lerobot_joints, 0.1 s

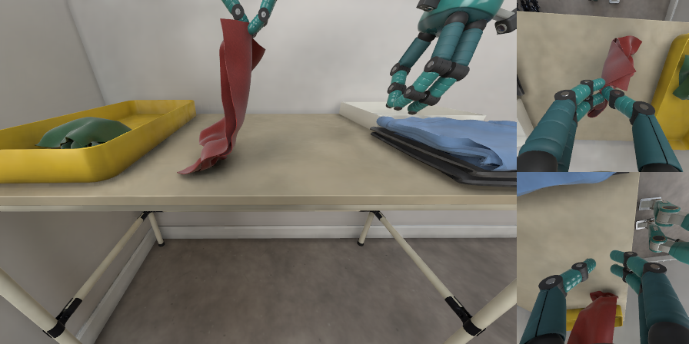R joints 96 81 -61 109 106 -80 -125, 488 -221 122, 0 26 -97, -100 8 2, 20, tips 0 -19 145, 12 18 147, -12 18 147. L joints 135 40 -86 75 112 -92 -27, 544 14 225, 0 0 -100, -1 100 0, 0, tips 0 6 146, 12 -5 148, -12 -4 147. Torso joints 388. Base. Head 0 29. Camera 187 0 159, 88 0 -48, 0 -100 0
{"right_j1.pos": 95.9, "right_j2.pos": 81.5, "right_j3.pos": -60.7, "right_j4.pos": 109.0, "right_j5.pos": 105.7, "right_j6.pos": -80.4, "right_j7.pos": -125.0, "right_grip.pos": 16, "right_thumb_x.pos": 0.0, "right_thumb_y.pos": -18.7, "right_thumb_z.pos": 145.4, "right_index_x.pos": 11.5, "right_index_y.pos": 18.1, "right_index_z.pos": 146.7, "right_middle_x.pos": -11.5, "right_middle_y.pos": 18.3, "right_middle_z.pos": 146.8, "left_j1.pos": 134.7, "left_j2.pos": 40.4, "left_j3.pos": -86.0, "left_j4.pos": 74.5, "left_j5.pos": 112.3, "left_j6.pos": -92.5, "left_j7.pos": -27.1, "left_grip.pos": 0, "left_thumb_x.pos": 0.0, "left_thumb_y.pos": 6.3, "left_thumb_z.pos": 145.6, "left_index_x.pos": 11.5, "left_index_y.pos": -4.6, "left_index_z.pos": 148.0, "left_middle_x.pos": -11.5, "left_middle_y.pos": -3.8, "left_middle_z.pos": 146.7, "t1.pos": 387.9, "forward.pos": 0.0, "left.pos": 0.0, "turn_left.pos": 0.0, "pan.pos": 0.1, "tilt.pos": 28.6}

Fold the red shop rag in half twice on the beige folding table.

{"right_j1.pos": 95.8, "right_j2.pos": 81.4, "right_j3.pos": -60.7, "right_j4.pos": 109.0, "right_j5.pos": 105.7, "right_j6.pos": -80.4, "right_j7.pos": -125.0, "right_grip.pos": 16, "right_thumb_x.pos": 0.0, "right_thumb_y.pos": -18.8, "right_thumb_z.pos": 145.3, "right_index_x.pos": 11.5, "right_index_y.pos": 18.0, "right_index_z.pos": 146.7, "right_middle_x.pos": -11.5, "right_middle_y.pos": 19.1, "right_middle_z.pos": 146.9, "left_j1.pos": 134.1, "left_j2.pos": 39.6, "left_j3.pos": -86.5, "left_j4.pos": 74.8, "left_j5.pos": 111.9, "left_j6.pos": -91.2, "left_j7.pos": -26.3, "left_grip.pos": 0, "left_thumb_x.pos": 0.0, "left_thumb_y.pos": -10.4, "left_thumb_z.pos": 137.0, "left_index_x.pos": 11.5, "left_index_y.pos": 9.7, "left_index_z.pos": 141.4, "left_middle_x.pos": -11.5, "left_middle_y.pos": 8.1, "left_middle_z.pos": 140.8, "t1.pos": 388.0, "forward.pos": 0.0, "left.pos": 0.0, "turn_left.pos": 0.0, "pan.pos": 0.1, "tilt.pos": 28.7}
